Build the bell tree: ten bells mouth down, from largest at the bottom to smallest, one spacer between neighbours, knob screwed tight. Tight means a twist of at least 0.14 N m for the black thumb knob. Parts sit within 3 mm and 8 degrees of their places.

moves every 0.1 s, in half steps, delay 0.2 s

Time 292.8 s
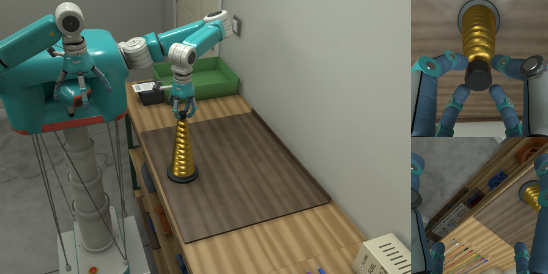C536 R416636481500600500594500535126t500427623i572500623m500572623r428500623e353614466 L485676520500600500407500536036t500525623i525500624m500475623r475500623e515621586

L499498502498392499500
L500498500498392499500
L500496500500390500500
L500496500500390500500
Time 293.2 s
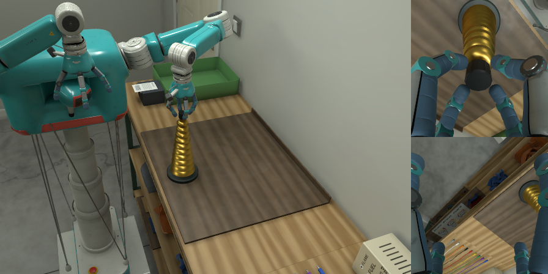C536 R416636481500600500594500535126t500427623i572500623m500572623r428500623e353614466 L485676520500600500410500457036t500525623i525500624m500475623r475500623e515621587

L499496502500390500500e498494501
L499496504500390500500
L498496501500390500500
L499498502500390500500
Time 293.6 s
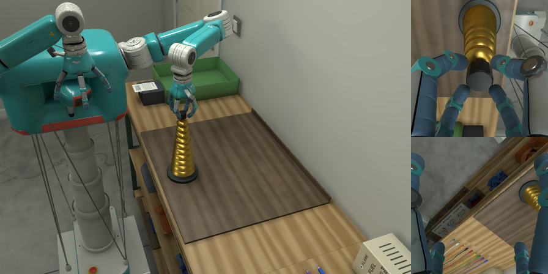C536 R416636481500600500594500535126t500427623i572500623m500572623r428500623e353614466 L485675520500600500470500405036t500525623i525500624m500475623r475500623e515621586

L500498500500392500500
L499498502500392500500
L498496501500390500500
L499494502500390500500
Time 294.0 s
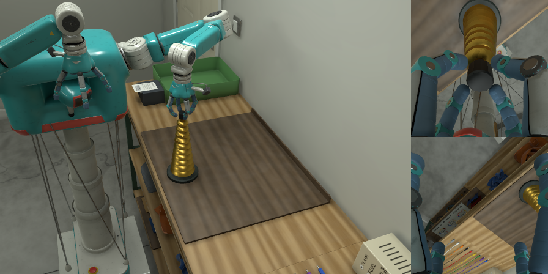C536 R416636481500600500594500535126t500427623i572500623m500572623r428500623e353614466 L485676520500600500549500413036t500525623i525500624m500475623r475500623e515621586

L499496502500390500500
L499498502500390500500
L499498502500390500500e498494501
L500496500500390500500
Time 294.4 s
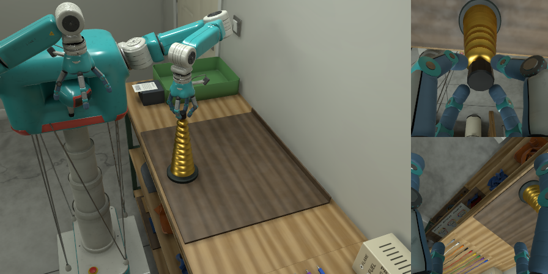C536 R416636481500600500594500535126t500427623i572500623m500572623r428500623e353614466 L485676521500600500597500476036t500525623i525500624m500475623r475500623e515621586

L500496500500392500500
L499498502500398500500
L499496502500436500500
L499496502500476500500
